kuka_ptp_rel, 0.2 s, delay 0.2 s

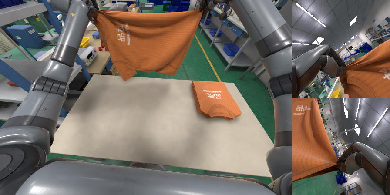R joints 75 52 -37 68 75 -39 -32, 835 -232 537, 75 0 -66, 46 71 53, 0, tips 15 41 122, 24 49 124, 6 51 124, -13 47 121. L joints 59 44 -14 71 27 -41 21, 835 355 532, 75 1 -66, -66 0 -75, 0, tips 17 -34 123, 24 -48 124, 6 -50 125, -13 -48 121. Torso joints 708. Base. Head 5 52. Camera 126 7 656, 61 5 -79, 9 -100 0

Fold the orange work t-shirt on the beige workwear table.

R: PTP_REL {A1 -3.47, A2 2.71, A3 0.75, A4 5.25, A5 -0.62, A6 -0.84, A7 3.56}
L: PTP_REL {A1 -4.01, A2 1.17, A3 1.22, A4 5.14, A5 0.24, A6 -2.86, A7 1.12}
